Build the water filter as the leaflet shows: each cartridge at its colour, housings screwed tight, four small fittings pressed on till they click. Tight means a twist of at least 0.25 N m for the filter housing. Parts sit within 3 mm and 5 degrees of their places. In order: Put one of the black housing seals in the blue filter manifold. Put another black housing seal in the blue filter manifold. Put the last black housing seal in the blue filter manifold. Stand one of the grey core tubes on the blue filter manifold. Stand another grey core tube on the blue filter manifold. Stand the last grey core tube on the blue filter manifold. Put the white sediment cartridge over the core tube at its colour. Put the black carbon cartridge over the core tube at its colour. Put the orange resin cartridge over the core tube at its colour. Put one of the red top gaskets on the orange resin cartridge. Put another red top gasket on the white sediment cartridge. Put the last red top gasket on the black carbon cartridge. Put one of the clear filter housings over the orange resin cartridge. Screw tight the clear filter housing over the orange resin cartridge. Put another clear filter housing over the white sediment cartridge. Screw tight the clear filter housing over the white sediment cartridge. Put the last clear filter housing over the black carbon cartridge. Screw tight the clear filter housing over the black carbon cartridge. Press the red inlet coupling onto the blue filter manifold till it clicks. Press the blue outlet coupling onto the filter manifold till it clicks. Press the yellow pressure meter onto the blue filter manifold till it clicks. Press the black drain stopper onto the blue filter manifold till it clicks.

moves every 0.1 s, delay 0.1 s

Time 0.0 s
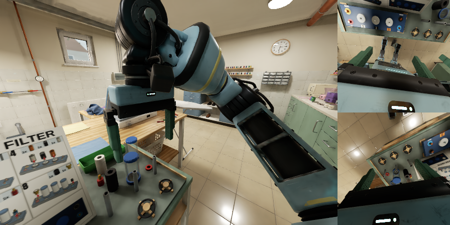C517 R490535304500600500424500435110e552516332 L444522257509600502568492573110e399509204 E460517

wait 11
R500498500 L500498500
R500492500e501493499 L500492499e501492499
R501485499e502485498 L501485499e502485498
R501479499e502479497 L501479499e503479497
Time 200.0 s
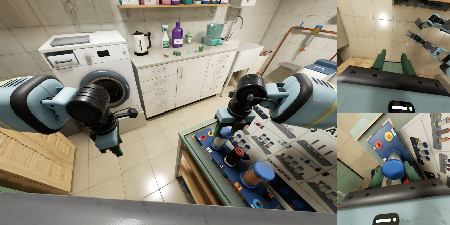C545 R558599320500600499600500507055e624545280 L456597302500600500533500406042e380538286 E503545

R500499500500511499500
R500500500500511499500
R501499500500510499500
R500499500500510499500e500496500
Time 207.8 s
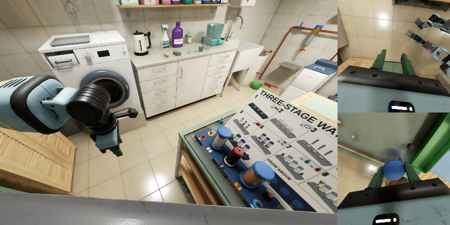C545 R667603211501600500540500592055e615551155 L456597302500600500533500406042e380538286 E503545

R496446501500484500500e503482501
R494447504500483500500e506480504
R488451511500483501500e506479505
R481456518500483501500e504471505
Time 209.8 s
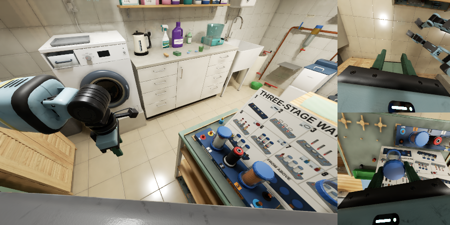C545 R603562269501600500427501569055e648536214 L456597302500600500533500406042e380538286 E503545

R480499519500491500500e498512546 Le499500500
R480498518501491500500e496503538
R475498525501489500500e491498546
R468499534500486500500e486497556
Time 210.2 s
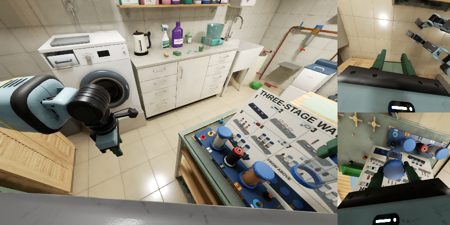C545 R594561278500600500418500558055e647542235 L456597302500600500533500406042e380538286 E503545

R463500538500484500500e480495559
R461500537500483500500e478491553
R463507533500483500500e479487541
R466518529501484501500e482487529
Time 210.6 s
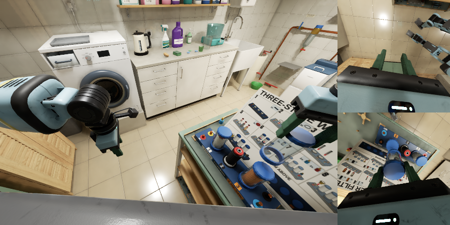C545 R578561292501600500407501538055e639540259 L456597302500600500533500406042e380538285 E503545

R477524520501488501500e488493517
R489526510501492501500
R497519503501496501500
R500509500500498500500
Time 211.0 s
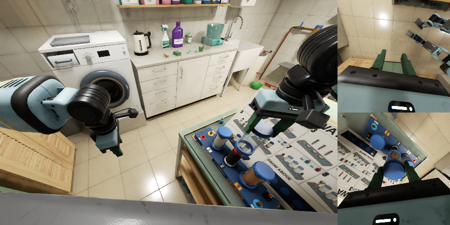C545 R568570301500600500402500520055e634537268 L456597302500600500533500406042e381538285 E503545

R500502500
hold
hold
hold
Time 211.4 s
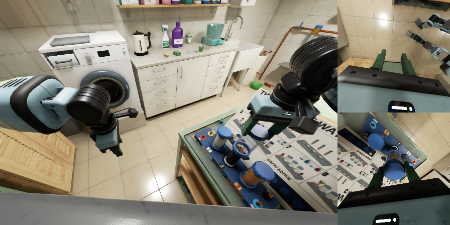C545 R568573302500600500402500518055e634539268 L456597302500600500533500406042e380538286 E503545

R499505500
R499512500
R500522500
R501530500
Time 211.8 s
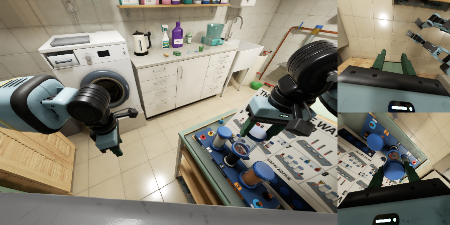C545 R568575302500600500402500518055e634540268 L456597302500600500533500406042e380538286 E503545

R501536499
R500538498
R499531499
R499521501
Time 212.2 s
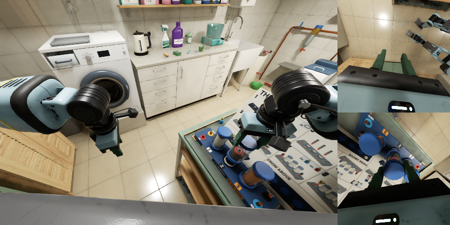C545 R568590301500600500402500518055e635546266 L456597302500600500533500406042e380538286 E503545

R499511502e500501500
R500504501
hold
R500500500
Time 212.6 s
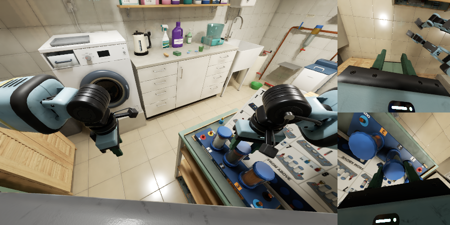C545 R567596302500600500402500518055e635548266 L456597302500600500533500406042e380538286 E503545

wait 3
R501499499
R501500499
R500501500
R500502500
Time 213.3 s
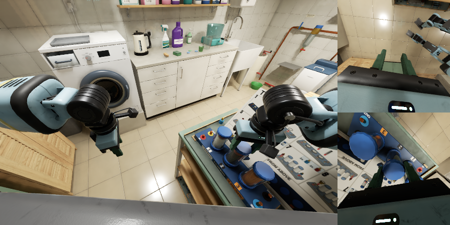C545 R568596302500600500402500518055e635548266 L456597302500600500533500406042e380538286 E503545

R500502500
hold
hold
hold
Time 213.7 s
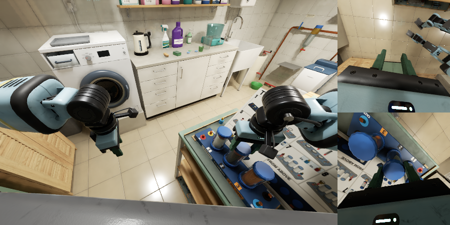C545 R568597302500600500402500518055e635549266 L456597302500600500533500406042e380538286 E503545

R499500501500507500500
R499500501500516500500
R499500501500531500500
R499500501500545500500
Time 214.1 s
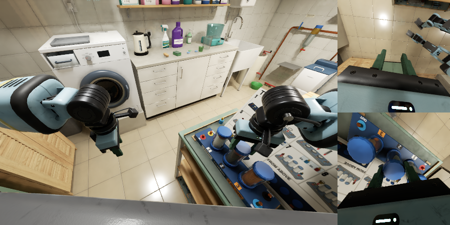C545 R568597302500600500406500534055e635549266 L456597302500600500533500406042e380538286 E503545

R499500502500551500500
R499500502500552500500e500498501
R499500502501553500500
R499500501501553500500
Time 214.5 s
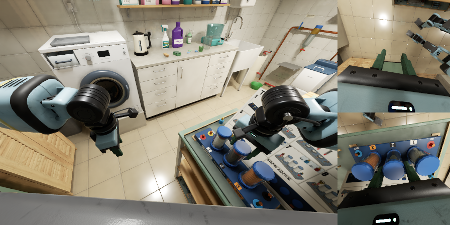C545 R567597302500600500454500589055e635549266 L456597302500600500533500406042e380538286 E503545

R499500501501552500500
R499500501501552500500e500499500
R499500501501553500500
R499500501501553500500
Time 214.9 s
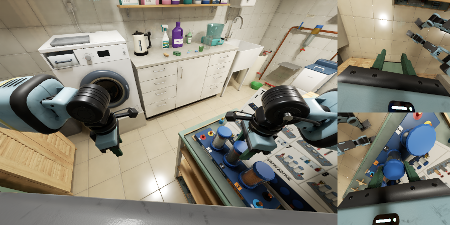C545 R567597302500600500529500596055e635549266 L456597302500600500533500406042e380538286 E503545

R500500501501552500500
R500500501501552500500e499498500
R500500501500553500500
R500501501500553500500
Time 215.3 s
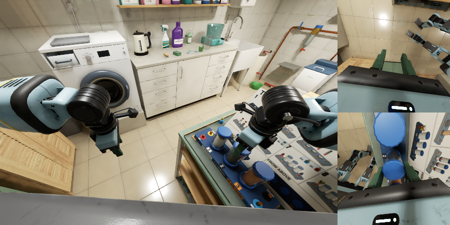C545 R567597302500600499588500548055e635549266 L456597302500600500533500406042e380538286 E503545

R500501501500552499500
R500501501500552499500e500499501
R500501501500552499500
R500501500500552499500
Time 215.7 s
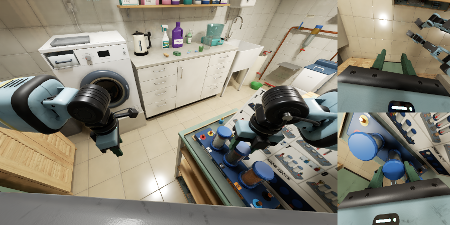C545 R568598302500600500596500473055e635549266 L456597302500600500533500406042e380538286 E503545

R500501500500552499500
R499501500500552499500e499498502
R499501500500552499500
R499501500500550500500
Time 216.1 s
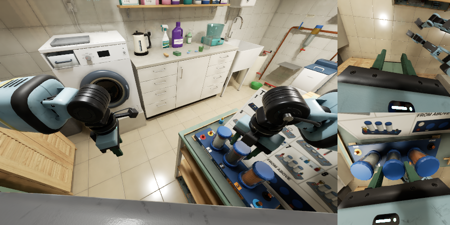C545 R568598302500600500541500409055e635549266 L456597302500600500533500406042e380538286 E503545

R499501500500542500500
R499501500500530500514
R499501500500511500512
R499501500500493500500
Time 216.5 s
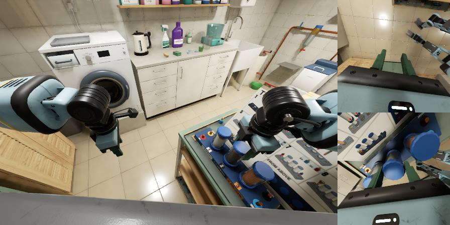C545 R568598302500600500498500400063e635550266 L456597302500600500533500406042e380538286 E503545

R499500500500484500500
R500499500500480500500
R500499500499474500500e500496501
R500499500499467500500
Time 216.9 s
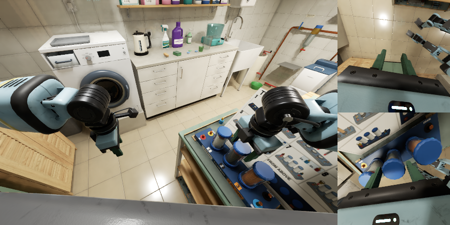C545 R568598302500600500529500404067e635549266 L456597302500600500533500406042e380538286 E503545

R500499500500457500500
R500500499500450500500
R500501500500447500500
R500500501500446500500e500498500
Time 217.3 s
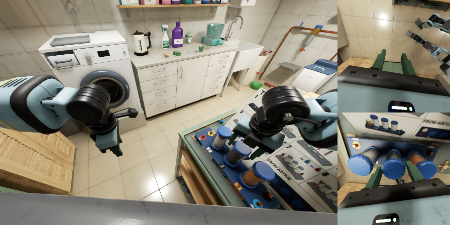C545 R568597302500600499578500437067e635549266 L456597302500600500533500406042e380538286 E503545

R500500500500445500500
R500500500500445500500
R500500499500446500500
R500499500500446500500
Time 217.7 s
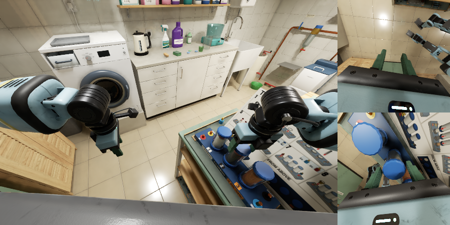C545 R567598302501600500599500513067e635549266 L456597302500600500533500406042e380538286 E503545

R501500499500446500500e501498499
R500501500500445500500
R500500500500446500500
R500500500500446500500
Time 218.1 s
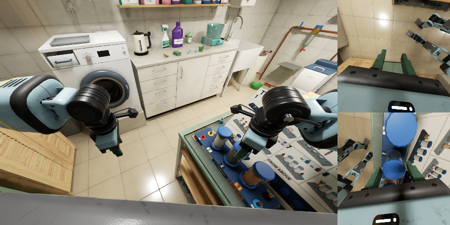C545 R567597301501600500559499581067e635549266 L456597302500600500533500406042e380538286 E503545

R500500500500446500500e500498499
R500500500499445500500
R499499500499445500500
R499500500500446500500
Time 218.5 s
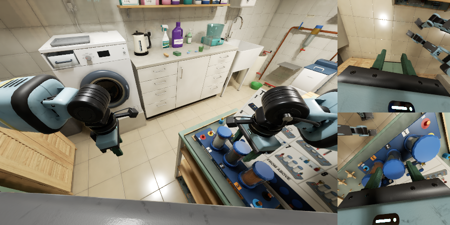C545 R568598302501600500482500598067e635549266 L456597302500600500533500406042e380538286 E503545

R500499501500446500500e501498500
R500500501500446500500
R500500500500446500500
R500500499500445500500
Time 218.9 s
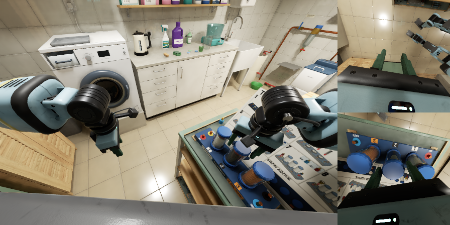C545 R567597302500600501417500556067e635549266 L456597302500600500533500406042e380538286 E503545

R501500500500445500500e499498500
R501500500500446500500
R500500500500446500500
R500501500499447500500
